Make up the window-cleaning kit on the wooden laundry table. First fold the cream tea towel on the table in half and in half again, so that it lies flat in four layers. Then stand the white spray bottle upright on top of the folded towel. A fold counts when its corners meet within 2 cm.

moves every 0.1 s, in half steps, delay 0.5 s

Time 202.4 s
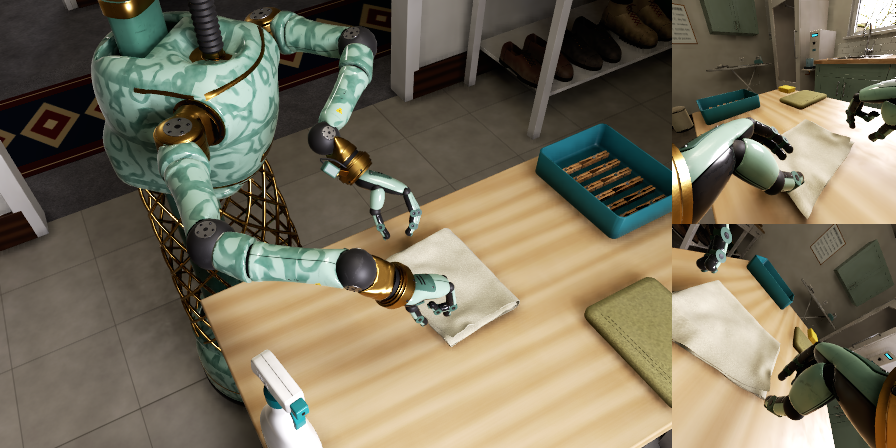C547 R523692377517598495595485529015t513520604i513559605m505536562e442654387 L511688418512575435401505488026t513480605i520442605m505441606e497644496

L504500522500536502500
L504502522502536502500t500501500m500499500
L504502521502536500500
L502502520502536500500t500501500i500499500
L502502520502536502500
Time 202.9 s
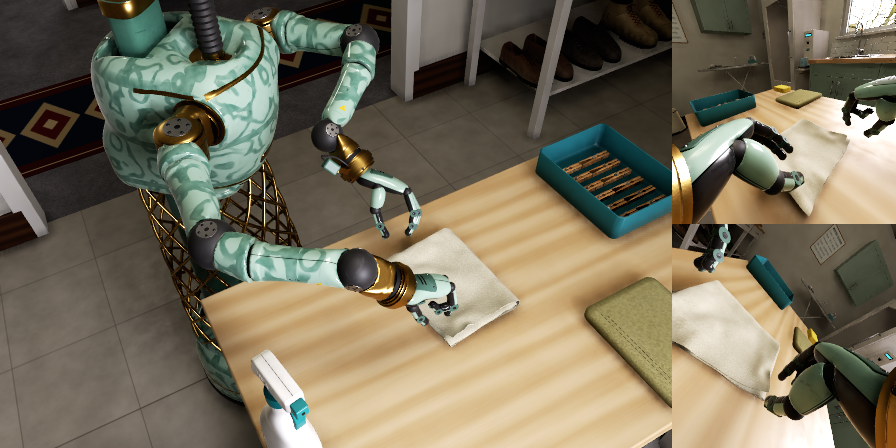C547 R524692377517598495595485529015t513520604i513559605m505536562e442654387 L511688420501575434400504503027t513480605i520441605m505441606e500644501

L502500520500536502500
L502500520500534502500
L502502518502534502500t500501500
L502502516502532502500
L498502516502530502500e492474497
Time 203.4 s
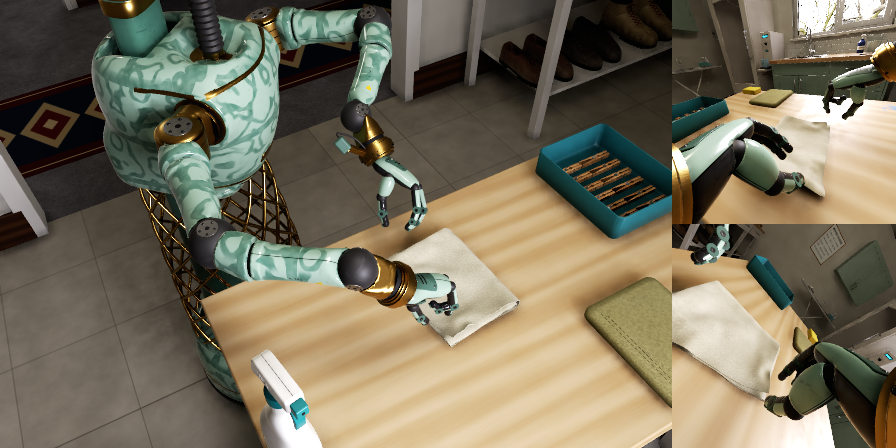C547 R524692377517598495595485529015t513520604i513559605m505536562e442654387 L512689425478576439407503537029t513481605i520440605m505440606e505643513

L501500514500526500500i500499500m500499500
L501500514498526498500e511532511
L498502516500528500500t500501500e518564520
L498504518502532500500e514576518
L498504520500534498500t500502500i500499500m500499500
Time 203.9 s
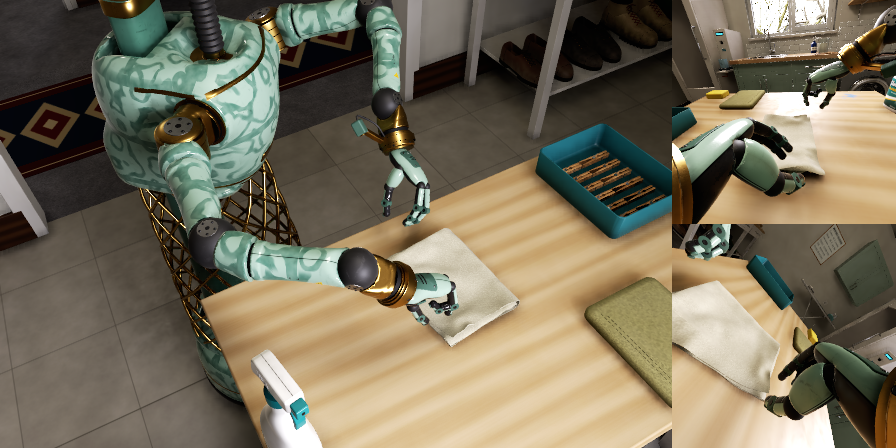C547 R524692377517598495595485529015t513520604i513559605m505536562e442654387 L513689429459576450422500563030t512482605i520440605m505440606e505637518

L500506522491524491500
L504512524484508480500i500498500m500498500
L506514525478494476500
L504514522476490475500t500502500m500498500
L497514514480492478500i500499500
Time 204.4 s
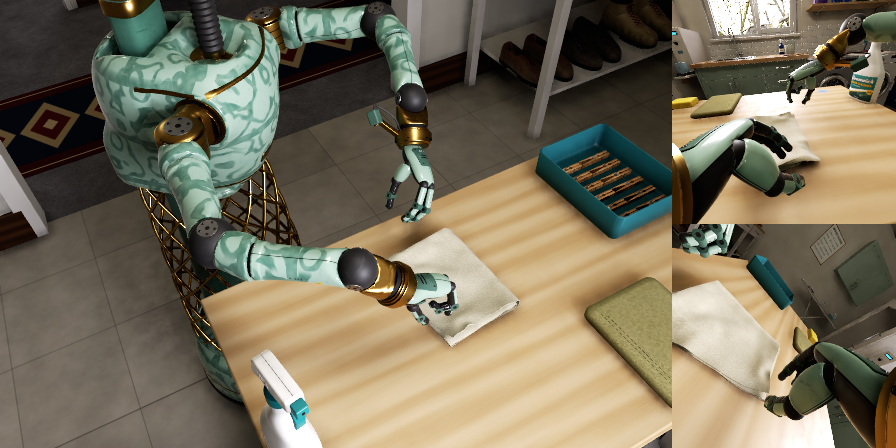C547 R524693378517598495595485529015t513520604i513559605m505536562e442654387 L513690433448576461442502582032t512483605i520438605m505438606e508650522

L495512514484494482500
L498508516484492484500i500499500e488436465
L504510519482488480500e493472473
L506514521478488476500t500502500i500498500m500499500e499500488
L506516523478488476500i500499500e505522492
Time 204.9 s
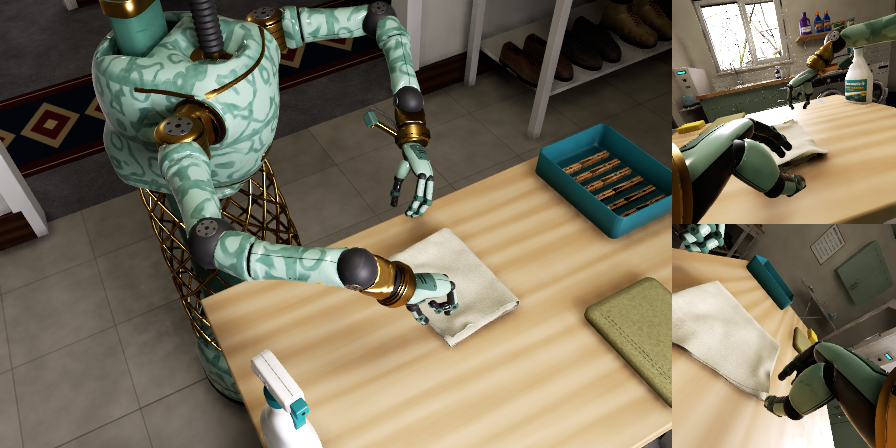C547 R524692378517598495595485529015t513520604i513559605m505536562e442654387 L516693437465577446442527577036t512485605i520437605m505436606e508647529

L506516521478488476500e508538499
L503510514486492484500e506530501
L499504506495496493500
hold
hold
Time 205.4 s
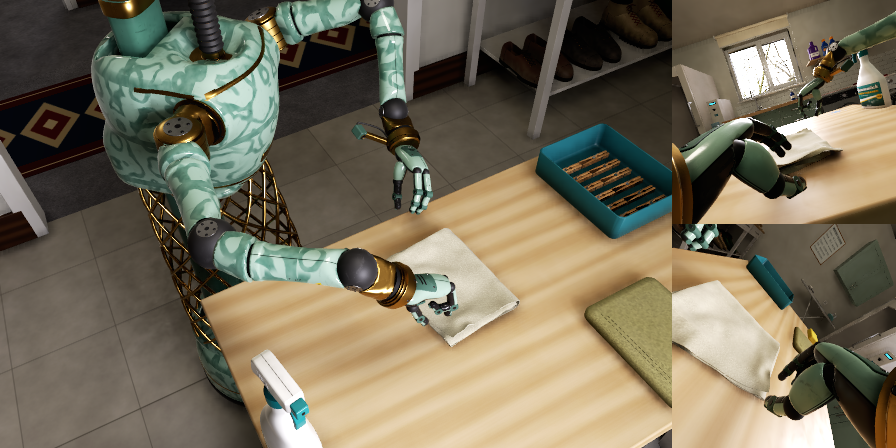C547 R524692378517598495595485529015t513520604i513559605m505536562e442654387 L518697442488569429443554562039t512487605i520435605m506435606e507640524

hold
hold
R515506526484502502500t500495500i500505500 L513502495501498494500t501498500m500502499
R534514546470502503500 L526506487503496486500t501493499i500503500m500504499
R543514553465502505500t500491500i500509500 L530508483504496484500t501498500i500501500m500501500
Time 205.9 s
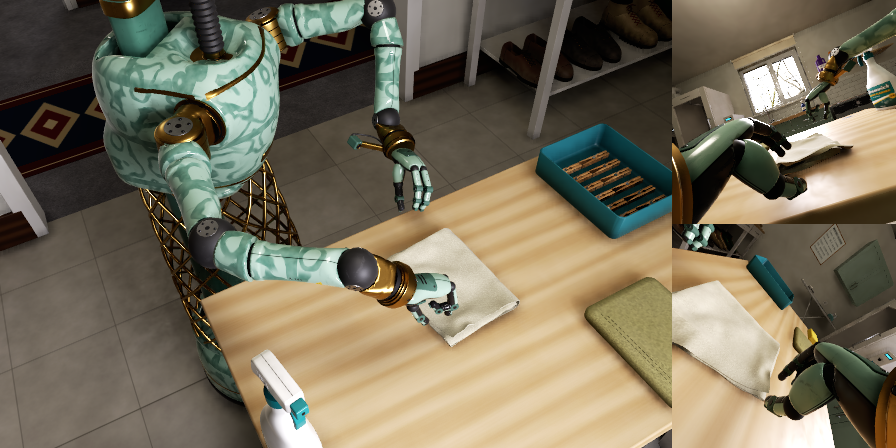C547 R524692377517598495595485529015t513520604i513559605m505536562e442654387 L519698443494566425445560558040t512487605i520435605m506435606e507643525

R543516553467504505500t500496500i500503500 L530506485504494482500t500494500i500503500m500503500
R539518550468504503500t500491500i500508500 L528506485504494482500t500498500i500503500m500503500
R534524546472502501500t500496500i499503500 L524506484501496486500t500496500i500505500m500504500
R519532528482500500500t500494500i499506500 L515506487501498492500t500499500i500501500m500501500
R505536513t500496500i500503500 L509504491500498496500t500492498i500503499m500504499
R497532506498500500500 L503502494t500499500i500501500m500501500
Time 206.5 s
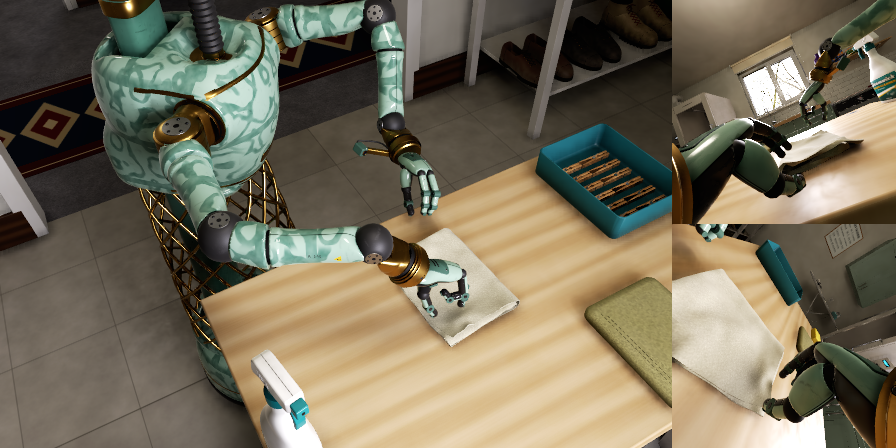C547 R531695385513596474596495529024t513514604i513565605m505536562e450652390 L525699439502568427449564558034t513483604i520437605m506437605e507645520

R496522504 L498500498t500493499i500504500m500504499
L498500500t500501500i500499500m500500501
R498502504 Lt500503501i500500501
Li500499500m500498501
Lm500499500
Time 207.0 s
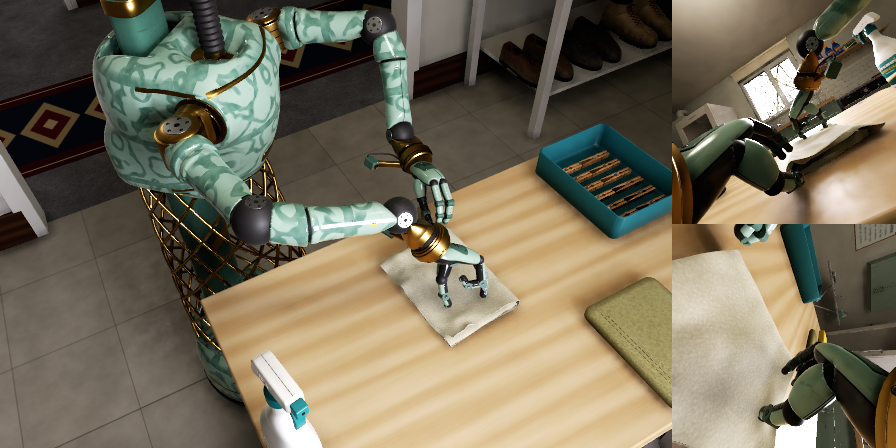C547 R538703392512590458596501528035t512507604i512572605m505536562e457653395 L531701435510569428453567558023t513477604i520441605m505442605e507647516

Ri500501500 L500500502
R496502502502500500500 L505500494
R496504502 L509500487502498500500
Ri501501500 L510500485
L510500485
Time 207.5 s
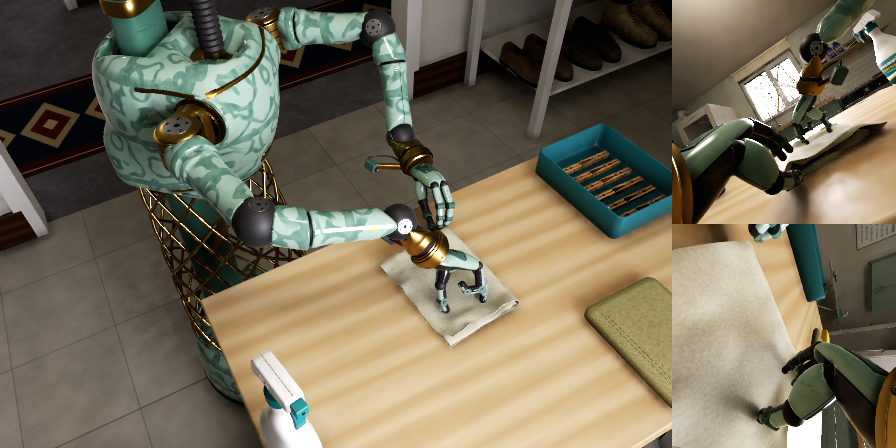C547 R538705392512590457596501528036t512506604i512572605m505536562e457654395 L531701435511569428453567557025t513479604i520442605m505442606e506648516

L509500487
Rt501500501 L507498489
L505498490
L505498490
L505498492
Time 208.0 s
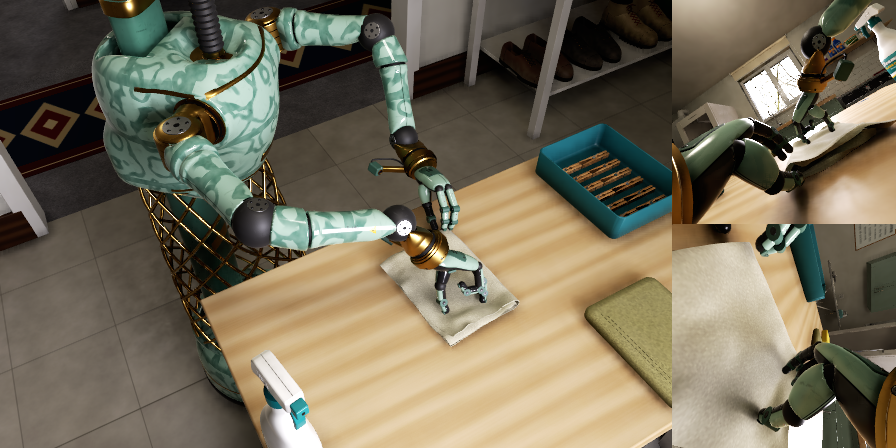C547 R538706392512590458596500528036t512506604i512573605m505536562e457654395 L533702431511570429453567558025t513480605i520442605m506442605e506649513

Rt502499500 L503498494
Rt501501500i501496500 L500498498
Rt501505500i501492500m500500499
Rt501509500i501488500m500500497
Rt501508500i501491500
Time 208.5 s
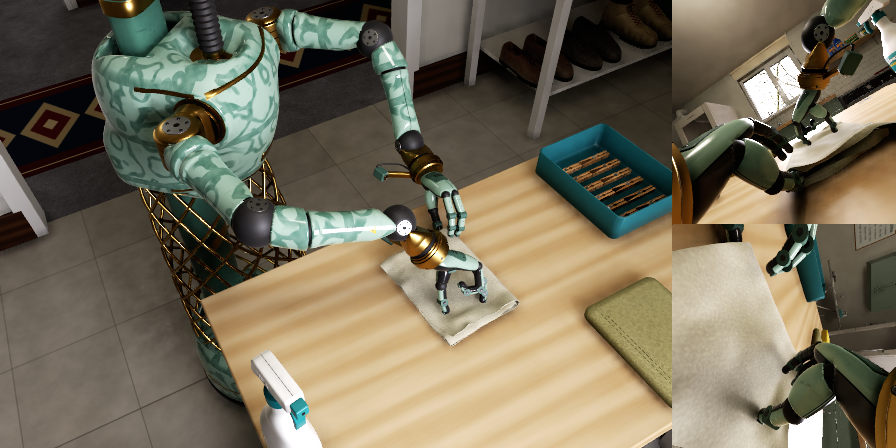C547 R538706392512590458596500528036t512506605i512573605m505536562e457654395 L535701428511570429453567558025t513480605i520442605m506442605e505651510

Rm500500497
Rt501504499i501496499m500500497
Ri500497500
L498498502
Rt501501500m500500501
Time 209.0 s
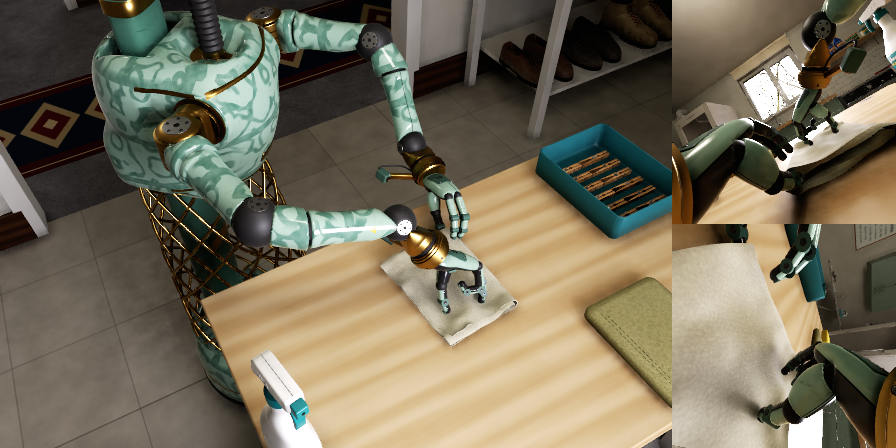C547 R538706392512590458596500528029t512510605i512566605m505536560e457654395 L536701427511570429453567558025t513480605i520442605m506442605e505651510

Rm500500502
hold
Rm500500502
L496500502t500497499m500501499
R496504500500500498500t501500500i501501500m500500502 L494500503498502498500t500493499i500502500m500503499
Rt501496500i501505500m500500503 L493500505t500495500i500504500m500505500
Rt500495500i500507500 L495500506
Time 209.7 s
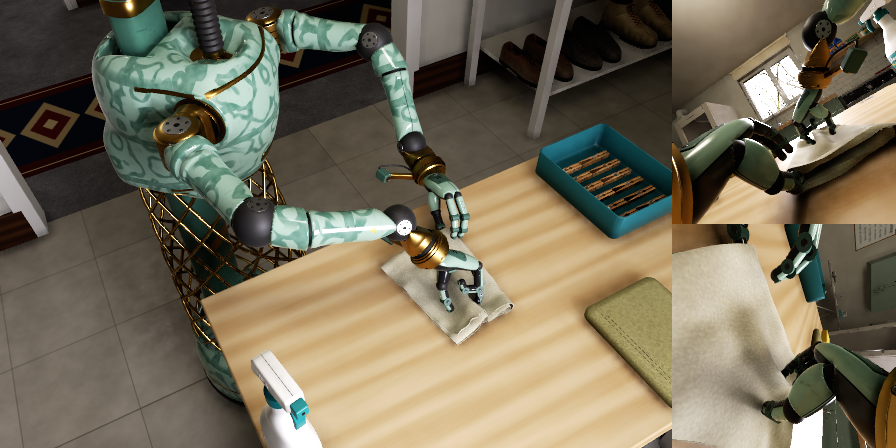C547 R538706392512590458596500528023t512514604i512563605m505536559e457654395 L536701427511569429453567558025t513480605i520442605m506442605e505651510

Rt501492500i500509500 L496500504t500498500i500504500m500504500
Rt501492500i500509500 L495502506t500497500i500504500m500504500
Rt502492500i501508500 Lt500496500i500504500m500505500
Rt502493500i500506500 L495500506i500504500
Ri501504500 L493500505t500496500i500504500m500505500
Rt503496500 Lt500496500i500504500m500505500
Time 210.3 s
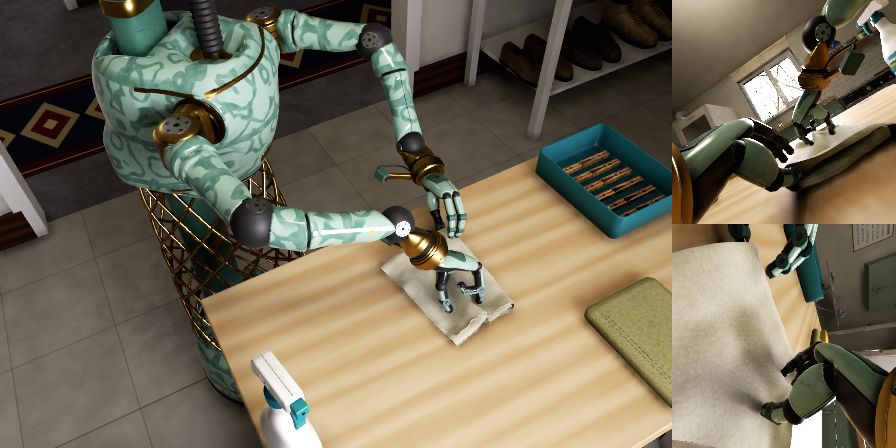C547 R538706392513590459596499528031t511510604i512570605m505536562e457654395 L535701428511569428454567558015t513474604i520446605m505447605e505651510

L498500504t500496500i500505500m500505500
R496504502 L498500504t500496500i500505500m500505500
Ri501501500 Lt500495500i500505500m500505500
Rt503498501 Lt500495500i500505500m500506500
Ri500501500 Lt500493499i500506499m500506499
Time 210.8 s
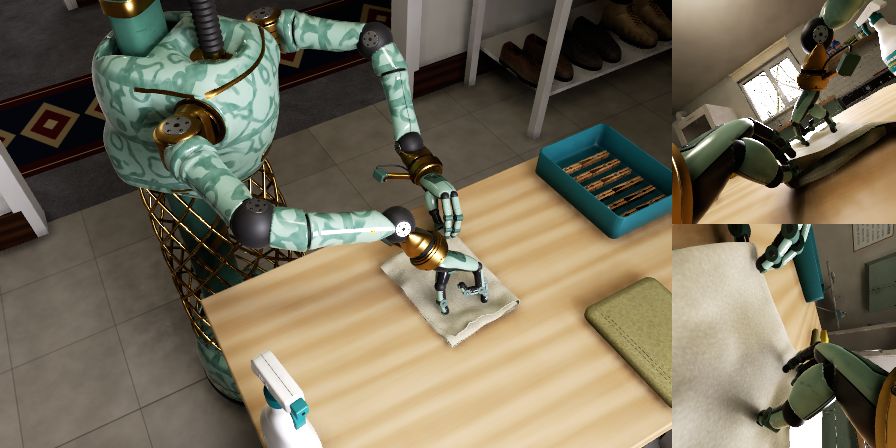C547 R538706392513590459596499528039t512504604i513575605m505536562e457654395 L534702428511569428454567558004t513469604i520451605m506454605e505651510

Rt502500500i500499500 Lt500496499m499504498
Rt501506500i500494500m500500499 Lt500489497i498505498m499507497
Rt501511499i500489500m500500498 Lt500484495i497507497m498509495
R496504502t502513500i501487500m500500497 Lt501480494i497508497m498510495
Rm500500497
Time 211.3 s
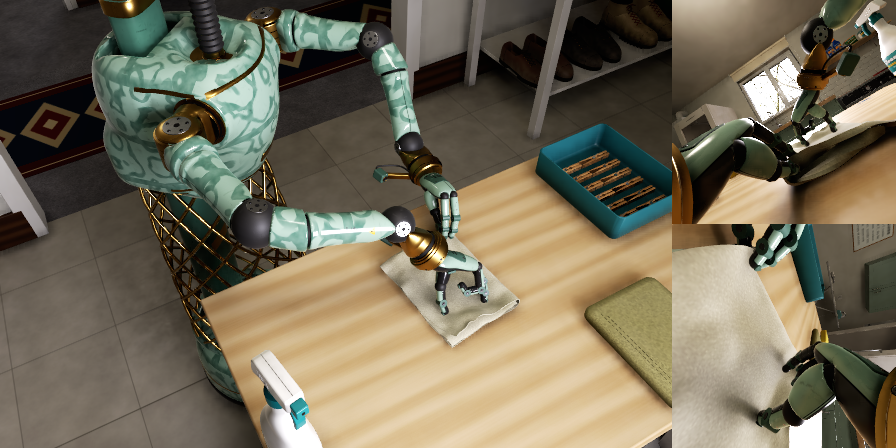C547 R538706392513590459596499528039t512504605i513575605m505536562e457654395 L535702429511569428454567558000t513468606i521456606m506457607e505651511

Rt502508499i501493499m500500497
Ri501495499m500500497
Rt501505499
Rt501503500i500497500m500500498
Rm500501499
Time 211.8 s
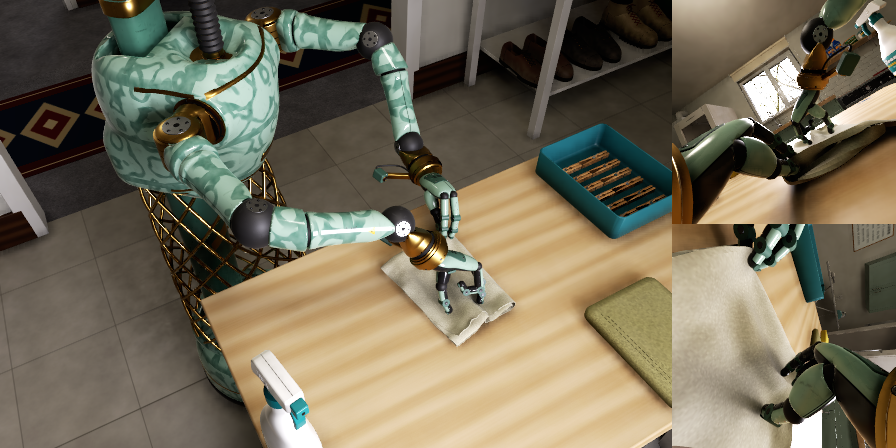C547 R538706392513590459596499528023t511514605i513564605m505536559e457654395 L534702429511569428454567558000t514467606i522457606m504459607e505651511

Rt501501500i500499500m500501500
Rm500500501
R498506502t501499500m500500503
R502506504500498500500t501496501i500504501m500500505 L498498502
R502506504500496500500t501494501i500505501m500500505 L498496502
R504506504500494500500t501494501i500507501m500500502
R504506504t502492500i500508500m500500502 L502498504
R502506504500496502500 L502498504
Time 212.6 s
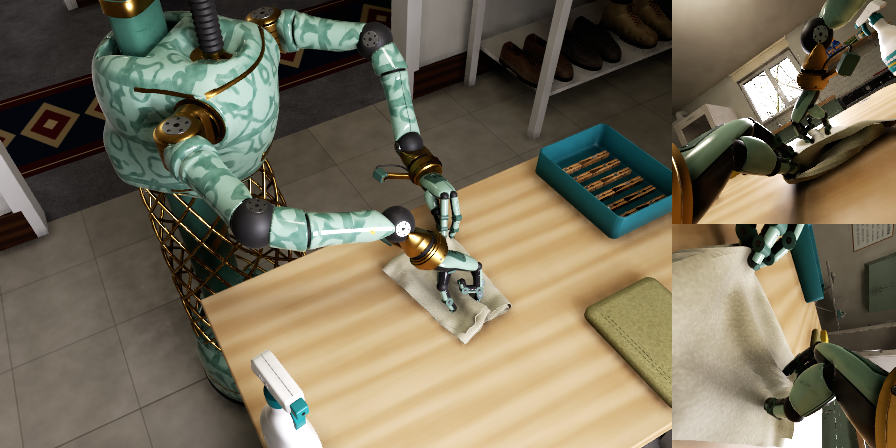C547 R538706392513590459596499528018t512518604i513561605m505537557e457654395 L534702429511569428454567558000t514467606i522457606m503459607e505651511

R502506504500494502500t503491500i501510500 L502498504
R502506504 L502498504
R502506504500496500500t504490500i502510500 L501498506
R502506504500496500500t504491499i502508499 L501500506
R502506504500496500500t504490499i502509499 L503500506
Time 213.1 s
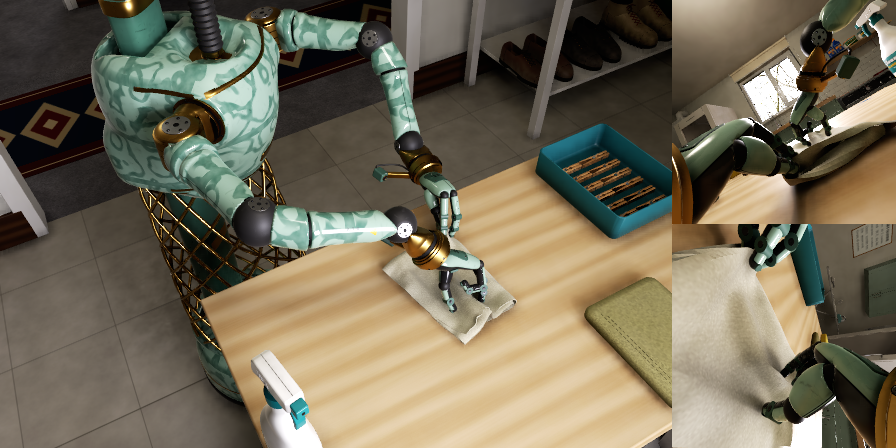C547 R539706393515590459595499532028t511511604i512567605m505537562e458654396 L535701429511569428454567558000t514467606i522457606m503460606e505651511

R501506506500494500500t504490499i501509499 L504500504
L502500504
R498502504500496500500t504493500 L500500504
R496496504t505495500i501502500 L500500504
R496486502t502501501i500498501
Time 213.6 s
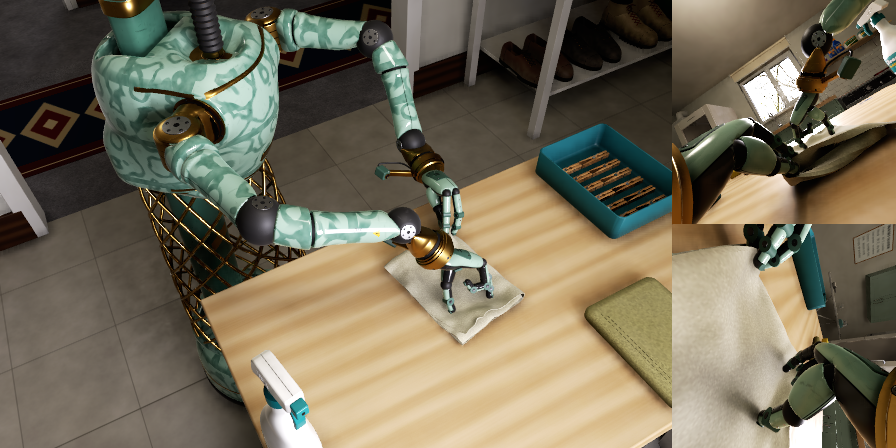C547 R541706394517590460593499536043t512502604i513578605m505537562e459655397 L536701430511569428454567558000t514467606i522457606m503460606e506651511

R496474502t500510501i500490502m500500499e502498502
R496464504t498516501i499485502m500500497e502494500
R495462506t499516500i500485501e504490502
R495466506t499497499i500504499m500500501
R496480504i500507499
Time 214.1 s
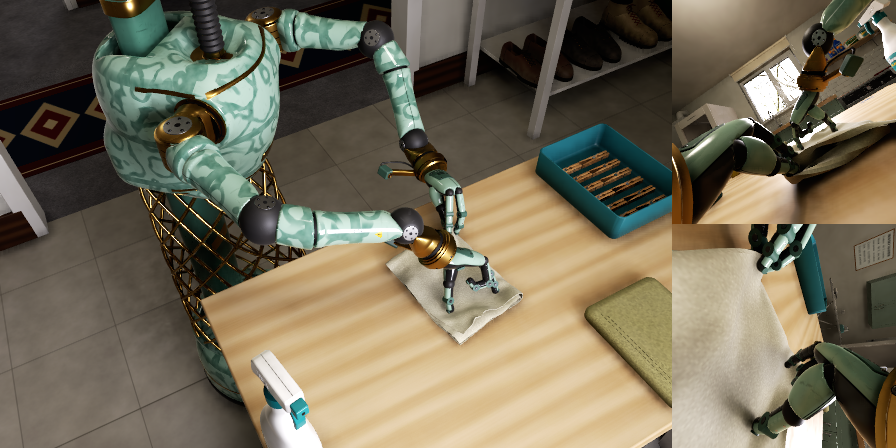C547 R541705394518590460592499539053t515495604i514585604m505537562e459654397 L537702430511569428454567558000t514467606i522457606m503460606e506651512

hold
hold
hold
hold
L496498504
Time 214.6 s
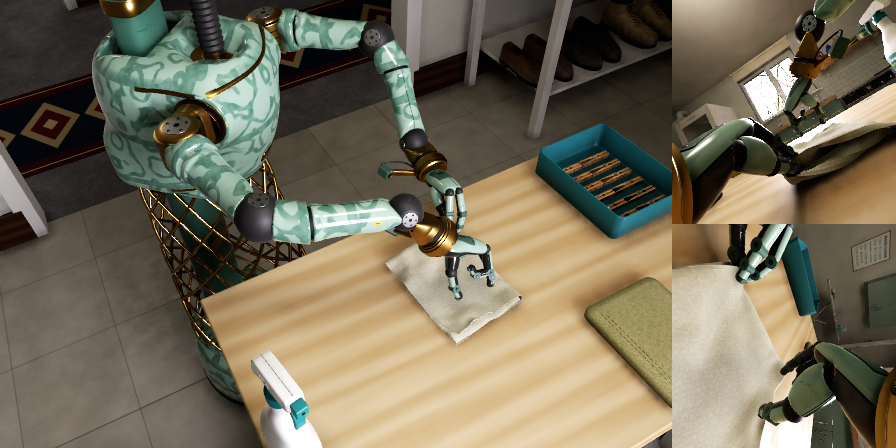C547 R541697394518590460592499539039t513505605i513576606m505537561e458651396 L537701430511569428454567558000t514467606i522457606m503460606e506651512

hold
L496498504
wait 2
L498500504499500510500
L499500506496500518500
L501500506496498524500
L504500504495498528500
L504502504495498532500
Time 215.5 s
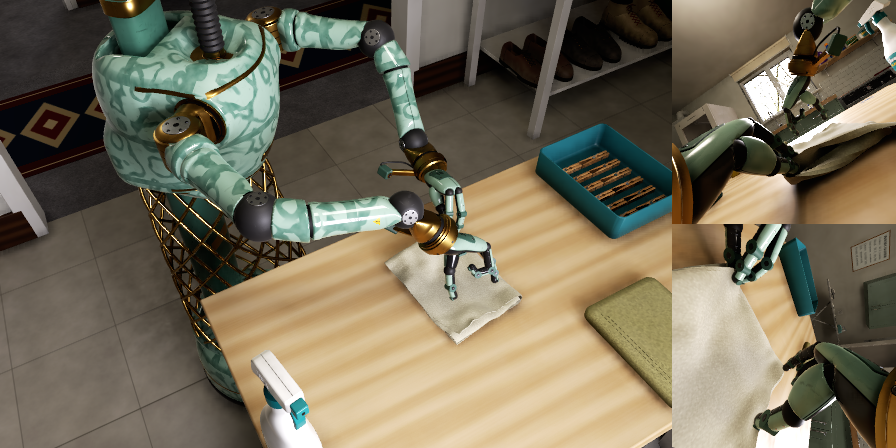C547 R541697394518590460592499539044t513500604i513578606m505537562e458651396 L537701430511569428454567558000t514467606i522457606m503460606e506651512

L503504506495496534500
L501502506495496534500
L501502506493496531500
L501502506495496528500
L500502504496496524500
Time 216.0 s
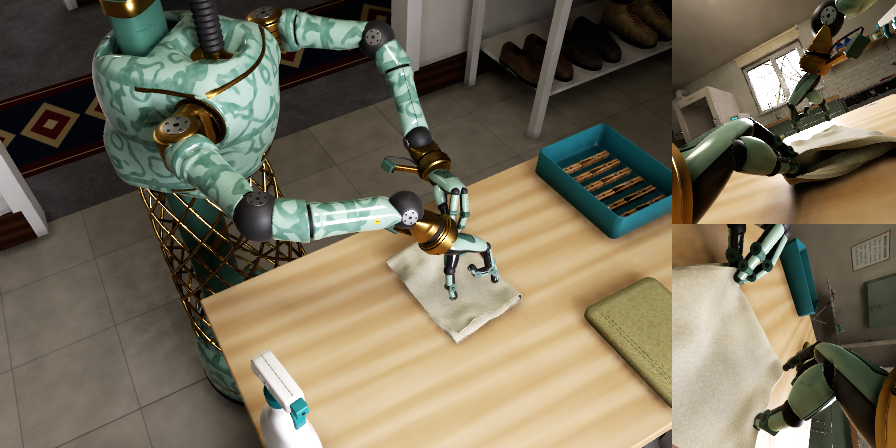C547 R541697394518590460592499539044t513500604i513578606m505537562e458651396 L538702430498567426440558555000t514467606i522457606m503460606e506652513

L498500504497496514500
hold
L494498503500500500500
hold
hold
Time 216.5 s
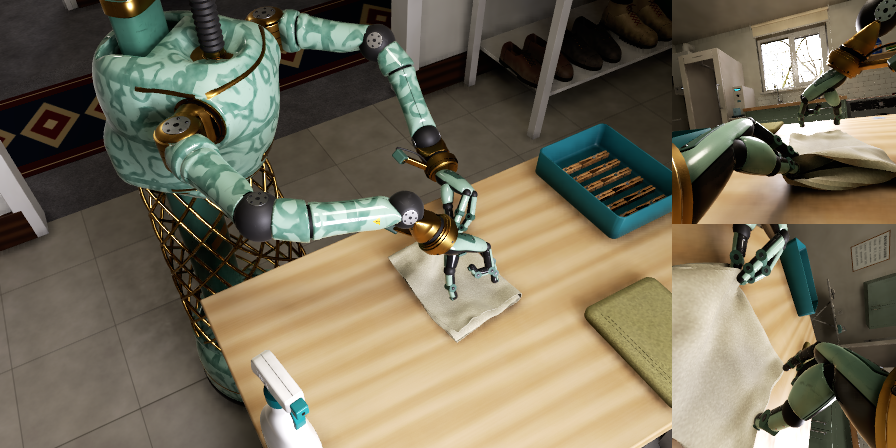C547 R541697394518590460592499539044t513500604i513578606m505537562e458651396 L539703431480560422423539550000t514466606i522457606m503460606e506654514

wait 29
R485498511506498501500t500507501i500496500
R474496517512496503500
R470494519514494503500t500506500 L494498503
R472494519516494504500i500496500
R472496521516496504500t500502500i500496500
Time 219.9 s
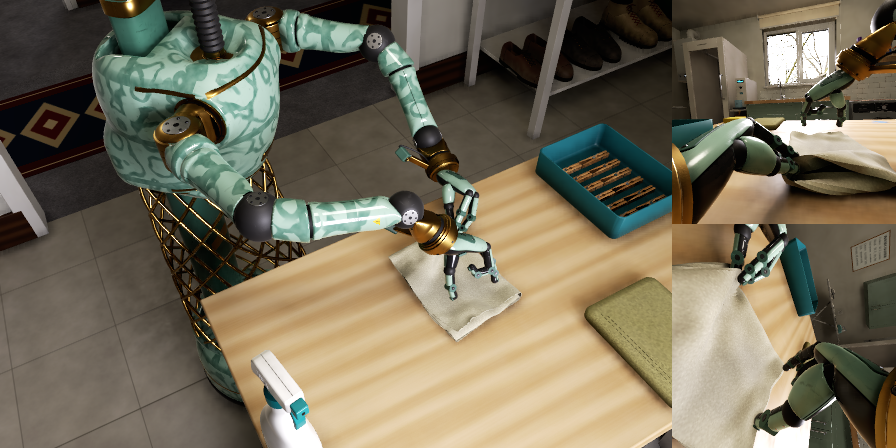C547 R541697394518590460592499539044t513500604i513578606m505537562e458651396 L539703431480559422422538549000t514466606i522457606m503460606e506654514

R472496521514496501500t500503500
R472496519514494501500t500503500i500496500
R472496519516494504500t500503500i500496500
R472496519516496504500t500504500i500496500
R474496519514496503500t500504500i500495500
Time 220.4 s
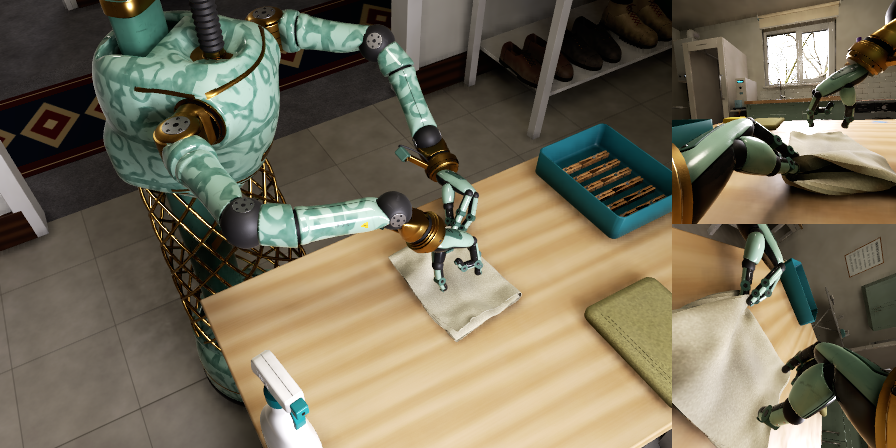C547 R534696399517595475590496543034t513508605i513571606m505537562e453651392 L539702431480559422422538549000t514466606i522457606m503460606e506654514

R474496521514494503500t500504500i500495500
R472496521516494504500t500504500i500495500
R472496519516494504500t500504500i500494500
R474498519514494501500t500504500i500494500e489512493
R474498519514496501500t500504500i500494500e488514497
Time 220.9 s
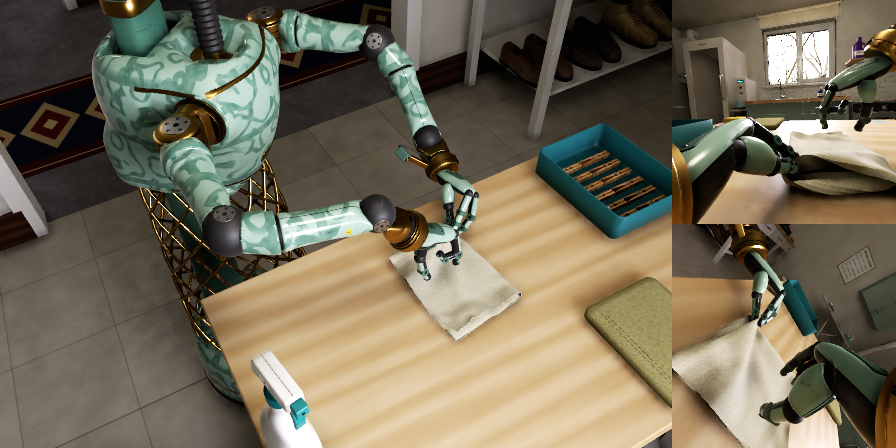C547 R527695404516598489588491547026t513513605i513565606m505537562e447651389 L539702431480559422422538549000t514466606i522457606m503460606e506654514

R474500519512496503500t500504500i500494500
R478504522510496503500t500505500i500494500
R482506522t500505500i500494500
R484510520504498500500t499505500i500493500
R486512521t499505500i500493500
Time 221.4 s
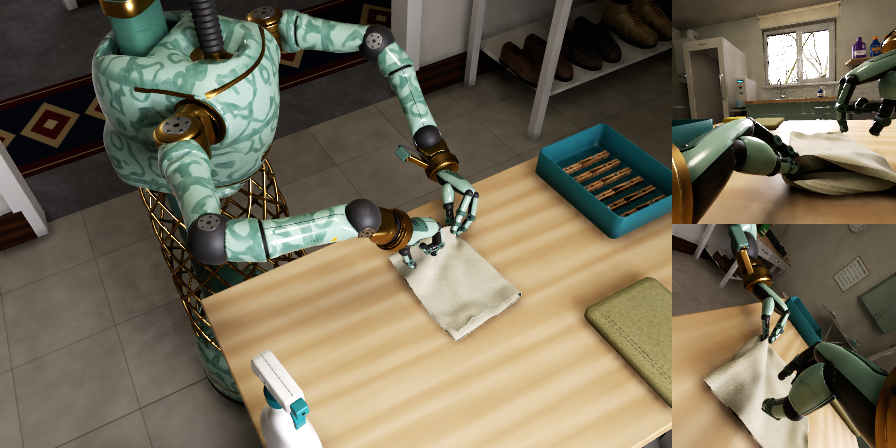C547 R521694409514599502586487549017t513518605i513558606m505537562e441653386 L539703431480559422422538549000t514466606i522457606m503460606e506654514

R488516519t500505500i501493500
R490518515t500505500i501493499
R493520511t500505500
R495520508t500505500
R495518506t500506500
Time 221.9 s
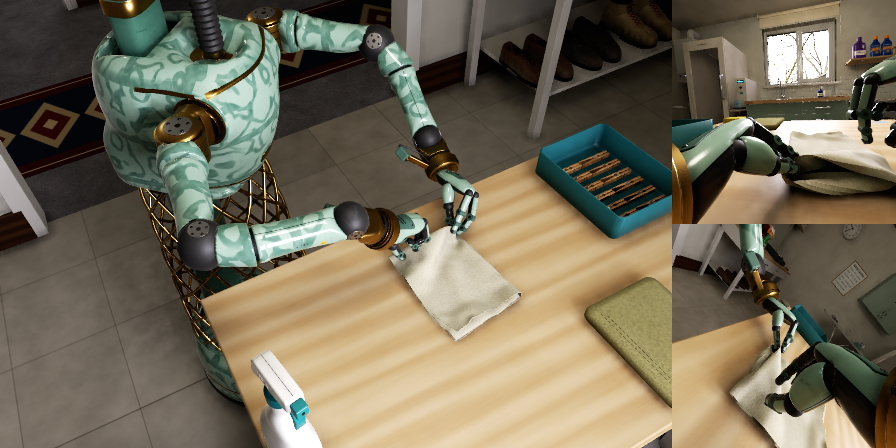C547 R516696414513599508585485551006t513524605i513549606m505537562e438654385 L539702431480559422422538549000t514466606i522457606m503460606e506654514

R498518504t500506500
R498518504t500506500i501496499
R498514504t500507500
R498508504t500508499
Rt501508497i501494498
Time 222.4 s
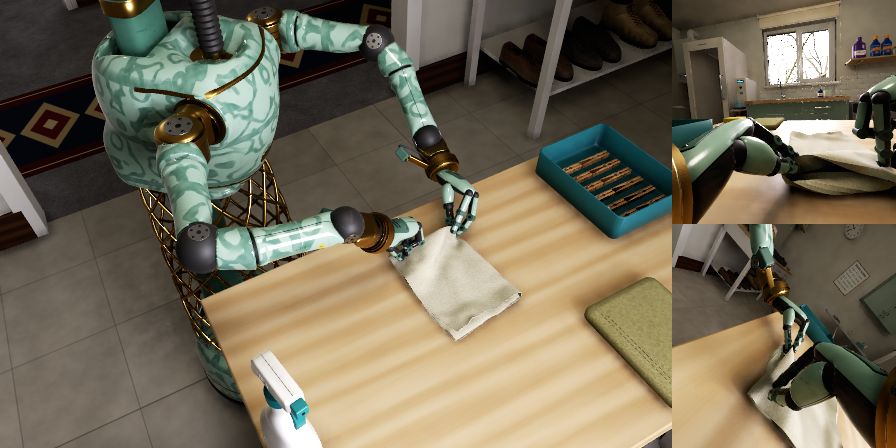C547 R515702416513599508585485551000t513531605i514542605m505537562e438655385 L539702431480559422422538549000t514466606i522457606m503460606e506654514

Rt501514495i501488495m500500497
Rt502517494i502484493
hold
Rm500500497
hold
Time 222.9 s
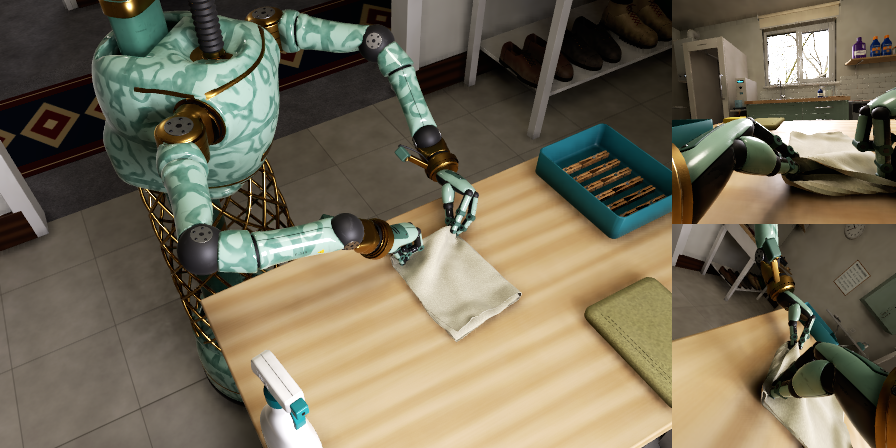C547 R515705416513599508585485551000t512535606i515543605m505537562e438656386 L539702431480559422422538549000t514466606i522457606m503460606e506654514

Rm500500497
Rm500500497
hold
Rm500500498 L498498502500500498500t500488496i497505498m501504497
Rm500500498 L498496500501500494500t499494497i498502499m501501498
L498496498499502490500t499505499i499493500m501490499
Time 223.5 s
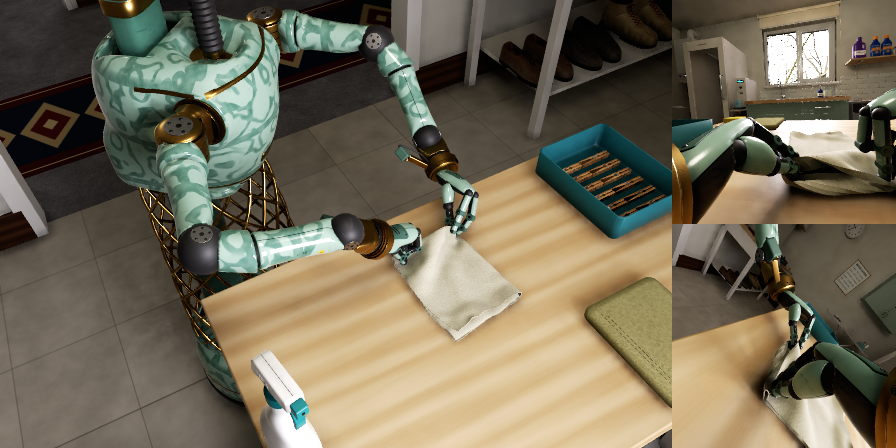C547 R515705416513599508585485551000t511537605i516542605m505537556e438656386 L539702431480559422422538549000t514466606i522457606m503460606e506654514

Rm500501498 L498496500499502486500t499500498i499499499m501496499
L498498502500502484500t499509499i499488500m502487500
L498496502500502484500t500503500i500497500m501496500
L496496502500502482500t500509500i500491500m501491500
L494496503500502482500t500504500i500498500m500498500
L493496505500502484500t500508500i500493500m500493500
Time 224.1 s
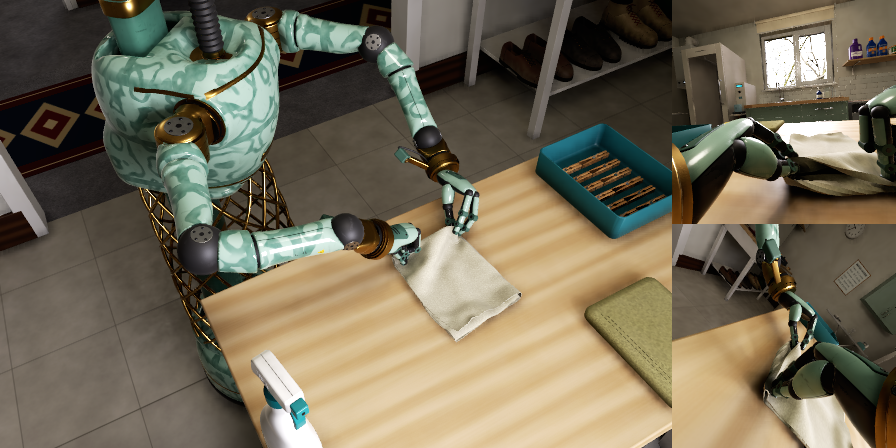C547 R515705416513599508585485551000t511537605i516542605m505537554e438656386 L539702430483561422425544550001t513468605i520454606m504454605e506655513

L493496509499502486500t500503500i500498500m500498500
L491496513t500506500i500494500m500494500
L490496515t500503500i500497500m500497500
L488496519t500505500i500496500m500496500e505498515
L486496521t500503500e504496522
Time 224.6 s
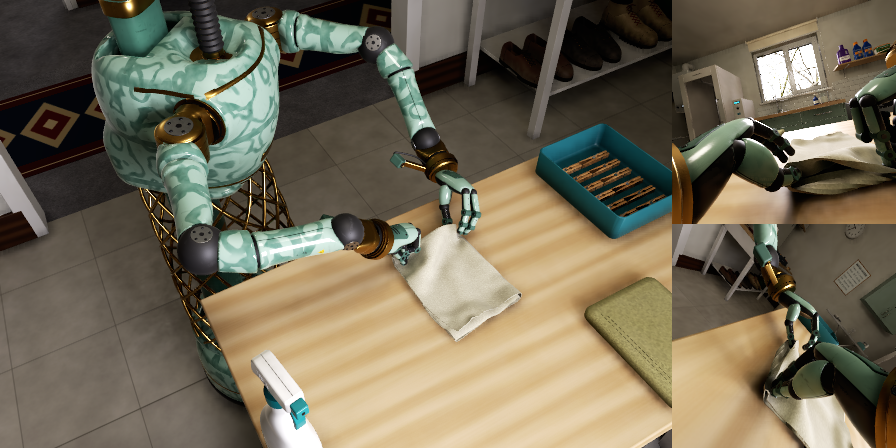C547 R515705416513599508585485551000t511537605i516542605m505538553e438656386 L539701430492563422434555551018t513476604i520445606m506445605e506655513

L486494523
L483492524
L484490522
L486488517
L493492511
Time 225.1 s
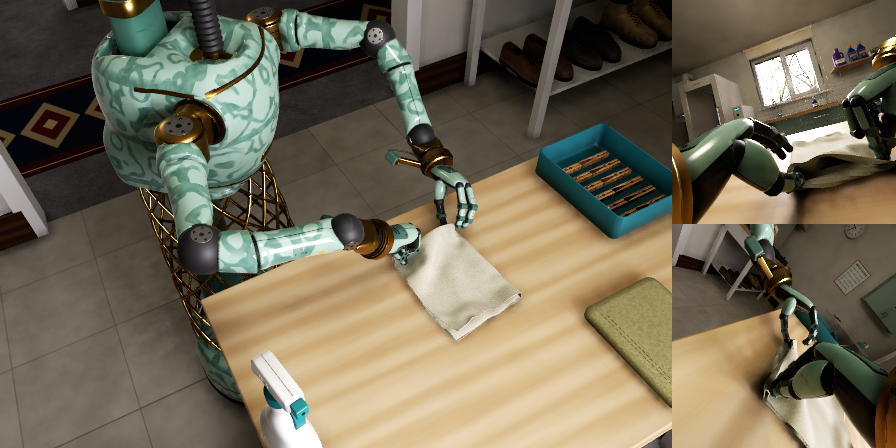C547 R515705416513599508585485551000t511537605i516542605m505538553e438656386 L537700435494563422436557551031t512482604i520439606m506439605e507653518

hold
hold
hold
hold
hold
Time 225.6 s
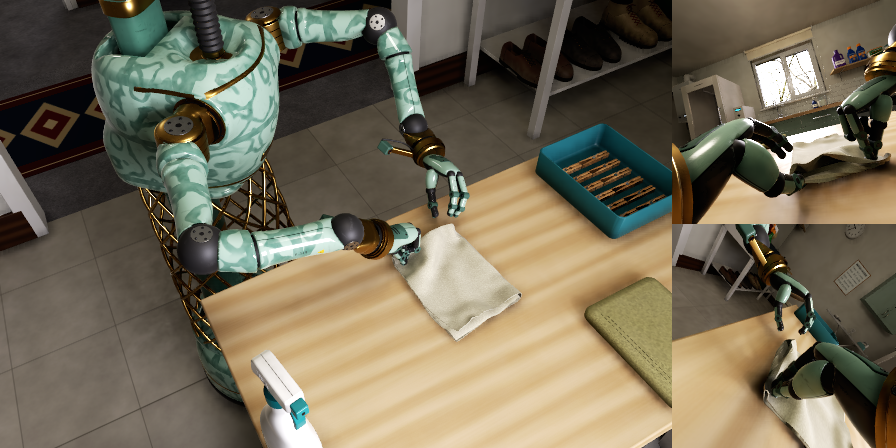C547 R515705416513599508585485551000t511537605i516542605m505538553e438656386 L534698439494563422436557551031t512483604i520439606m506439605e508650523

L500500502
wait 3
L493490491514506505500t500494500i500507500m500505500
L490482483527512513500
L488478481530512517500i500507500m500505500
L488480481530510517500t500496500i500507500m500505500
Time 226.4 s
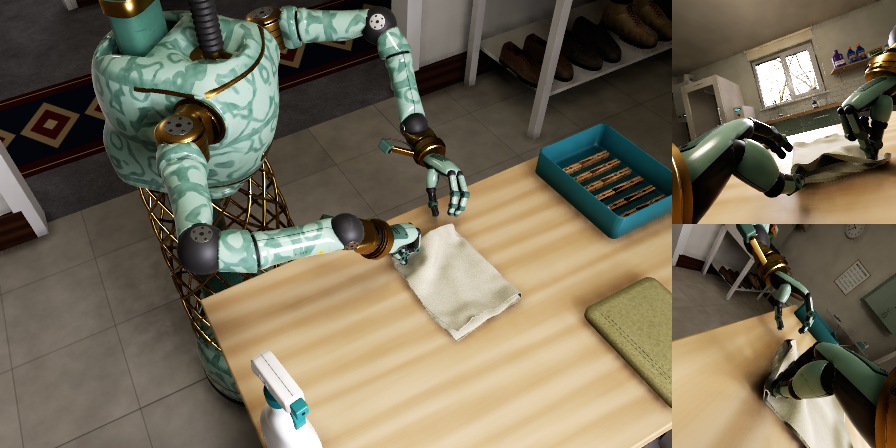C547 R515705416513599508585485551000t511537605i516542605m505538553e438656386 L535698439493563422436557552031t512483604i520439606m506439605e508650523

L490480483531510515500t500496500i500507500m500505500
L488482483529510515500i500507499m500505500
L484488480525508515500t500496500i500507499m500506500
L482496478521506512500t500496500i500506500m500506500
L482504478511502507500t500495500i500505500m500506500
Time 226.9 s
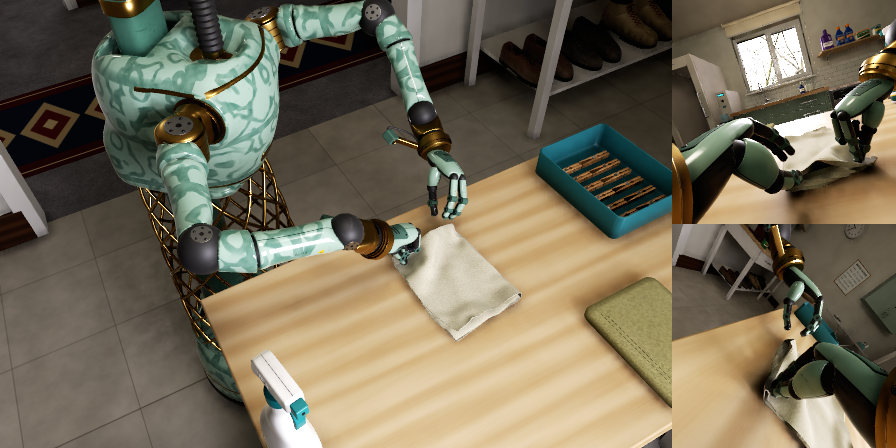C547 R515705416513599508585485551000t511537605i516542605m505538553e438656386 L532695434478578441436534569017t513476604i520448606m506445605e506641517

L482510480t500495500m500506500
L484516484t500495500m500505500
L485520486500500500500t500495500
L489520491t500495500
L492522495t500497499i499502500m499502499
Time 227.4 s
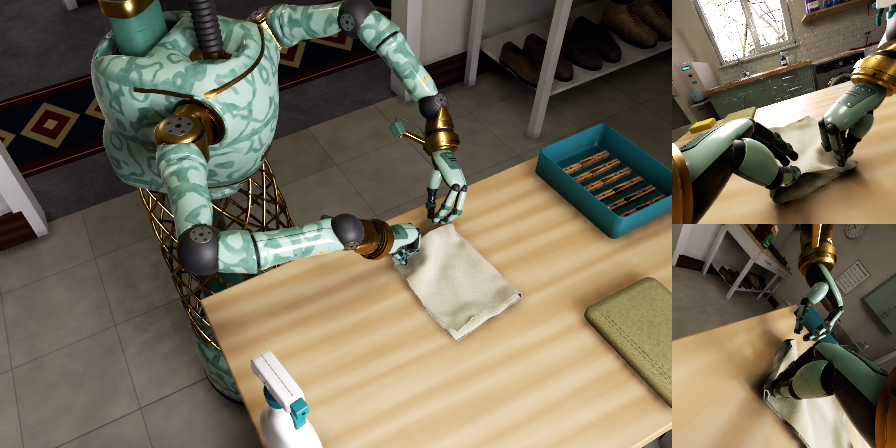C547 R515705416513599508585485551000t511537605i516542605m505538553e438656386 L529693429467585458439515577004t513471605i521456606m506453606e496634500

L496522500t501493497i498505498m499505497
L496522504t501488495i497508497m499508496
L495520506i498507497
L497518506
L501512506
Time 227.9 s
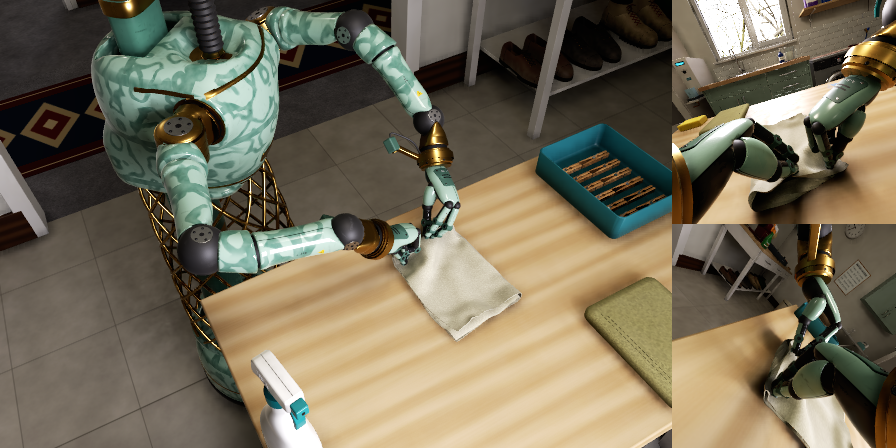C547 R515705416513599508585485551000t511537605i516542605m505538553e438656386 L526698424467585458438514578000t513466605i521458606m506457606e496638497

L503504508t502488496
L507500513
L513500515
L516500516
L516498518
